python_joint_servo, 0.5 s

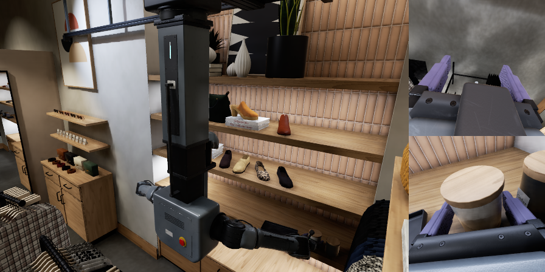R joints 69 44 -117 60 24 -26 -76, 760 -425 40, 96 -11 -25, -12 -99 0, 90. L joints 40 71 -62 124 -81 -23 137, 314 341 -8, 0 0 -100, 0 -100 0, 94. Torso joints 521. Base. Camera -749 -739 1131, 74 62 -27, 64 -76 0
right.servo_j([1.206, 0.762, -2.039, 1.049, 0.419, -0.459, -1.326])
right.gripper.move(0.090)
left.servo_j([0.701, 1.246, -1.081, 2.168, -1.418, -0.402, 2.395])
left.gripper.move(0.094)
torso.move(0.521)
base.move(0.000, 0.000, 0.000)

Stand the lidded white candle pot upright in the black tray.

right.servo_j([1.192, 0.723, -2.025, 0.968, 0.401, -0.425, -1.302])
